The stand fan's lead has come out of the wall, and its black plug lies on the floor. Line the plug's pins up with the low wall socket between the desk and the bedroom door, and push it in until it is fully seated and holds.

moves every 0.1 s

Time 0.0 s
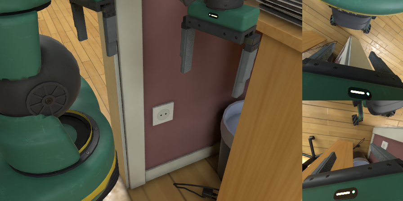C538 R526572364500600500428500570110e469465327 L462575408500600500429500570110e398465392

R499499500 L499499500
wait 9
R500498500500500500460 L499498499
R500500502500502499460 L497498495501501499500e493499504
R501504505499505499460 L493498490503502498500e485499506
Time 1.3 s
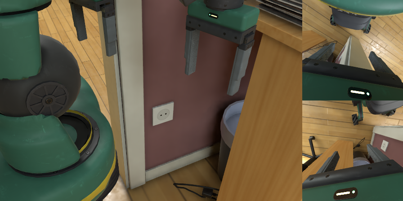C538 R526573364500600500430500571083e469465327 L462575407500600501429500570110e397465392

R502507508499508498466 L488499481505503496500
R504510511498511497500 L484500476506503495500
R499499500500500500500 L499499500500500500500
hold
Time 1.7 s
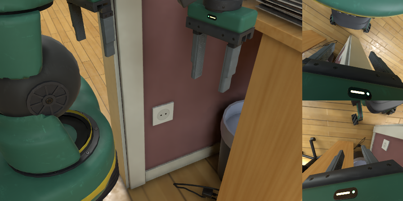C538 R526574365500600499432501573056e470466328 L462575407501600502429499570110e396465392

hold
hold
R500498499
B498499502
B489494512
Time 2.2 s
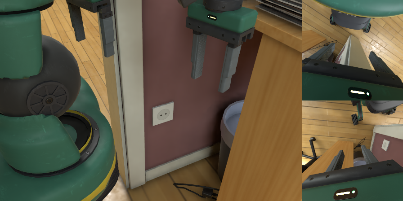C538 R526574365500600499431501572056e470466328 L461575406501600502428499570110e395465392

B476486527
B467481537
B466480539
B473484531
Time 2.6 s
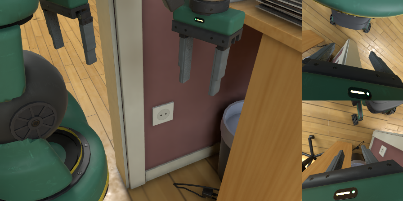C538 R520574361501600499424501565056e468466319 L450574395501600502421499562110e387465376

B486492516
hold
hold
hold
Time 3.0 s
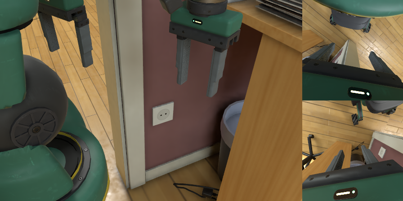C538 R519574361500600499423501563056e468466317 L449575394501600502420499561110e386465371

hold
hold
hold
hold
hold
